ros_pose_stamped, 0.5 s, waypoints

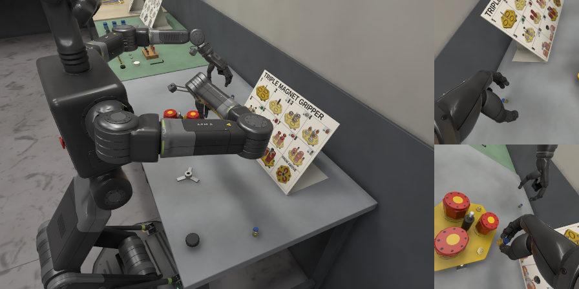R 398 70 946, 0 0 -100, 67 74 0, 9, tips 16 34 124, 24 59 125, 6 58 125, -10 41 57, -22 42 51. L 587 253 964, -1 0 -100, -66 75 0, 65, tips 16 -7 124, 24 -87 125, 6 -87 125, -10 -40 66, -22 -39 59. Base. Camera -58 -759 1597, 41 65 -65, 85 -53 0
right_pose: {position: {x: 0.3982, y: 0.0698, z: 0.9463}, orientation: {x: 0.361, y: 0.932, z: 0.001, w: 0.001}}
right_gripper: {position: 0.0092}
right_thumb: {thumb_x: 0.0156, thumb_y: 0.0340, thumb_z: 0.1241}
right_index: {index_x: 0.0236, index_y: 0.0588, index_z: 0.1255}
right_middle: {middle_x: 0.0065, middle_y: 0.0576, middle_z: 0.1248}
right_ring: {ring_x: -0.0104, ring_y: 0.0415, ring_z: 0.0567}
right_little: {little_x: -0.0219, little_y: 0.0417, little_z: 0.0512}
left_pose: {position: {x: 0.5871, y: 0.2531, z: 0.9635}, orientation: {x: 0.351, y: -0.936, z: -0.001, w: 0.004}}
left_gripper: {position: 0.0653}
left_thumb: {thumb_x: 0.0155, thumb_y: -0.0067, thumb_z: 0.1244}
left_index: {index_x: 0.0235, index_y: -0.0868, index_z: 0.1255}
left_middle: {middle_x: 0.0065, middle_y: -0.0871, middle_z: 0.1251}
left_ring: {ring_x: -0.0096, ring_y: -0.0401, ring_z: 0.0659}
left_little: {little_x: -0.0217, little_y: -0.0390, little_z: 0.0594}
base: {forward: 0.0000, left: 0.0000, turn_left: 0.000}

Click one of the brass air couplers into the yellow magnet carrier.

right_pose: {position: {x: 0.3663, y: 0.0693, z: 0.9361}, orientation: {x: 0.445, y: 0.896, z: 0.000, w: 0.001}}
right_gripper: {position: 0.0000}
right_thumb: {thumb_x: 0.0165, thumb_y: 0.0499, thumb_z: 0.1180}
right_index: {index_x: 0.0216, index_y: 0.0488, index_z: 0.1215}
right_middle: {middle_x: 0.0055, middle_y: 0.0506, middle_z: 0.1208}
right_ring: {ring_x: -0.0101, ring_y: 0.0431, ring_z: 0.0551}
right_little: {little_x: -0.0215, little_y: 0.0417, little_z: 0.0510}
left_pose: {position: {x: 0.6675, y: 0.2669, z: 0.9191}, orientation: {x: 0.516, y: -0.856, z: -0.001, w: -0.001}}
left_gripper: {position: 0.0656}
left_thumb: {thumb_x: 0.0156, thumb_y: -0.0072, thumb_z: 0.1244}
left_middle: {middle_x: 0.0064, middle_y: -0.0877, middle_z: 0.1252}
left_ring: {ring_x: -0.0096, ring_y: -0.0402, ring_z: 0.0659}
left_little: {little_x: -0.0215, little_y: -0.0389, little_z: 0.0594}
base: {forward: 0.0001, left: 0.0000, turn_left: 0.000}
